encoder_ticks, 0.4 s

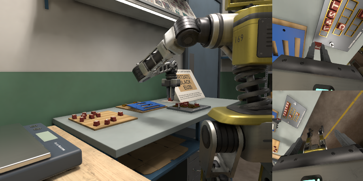R joints 107 35 -73 103 -69 113 -106, 383 -129 374, 0 0 -100, 0 -100 0, 110. L joints 50 37 -52 94 -121 102 -1, 467 212 75, 0 1 -100, -68 -73 -1, 19. Torso joints 482. Base. Camera -623 392 227, 99 4 -9, 4 -100 -2
3265,2445,1223,3216,1262,3328,844,110,2618,2474,1455,3114,673,3204,2041,19,482,0,0,2048

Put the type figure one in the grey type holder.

3264,2445,1223,3216,1263,3328,844,110,2647,2406,1421,3062,656,3196,2011,10,482,0,0,2048
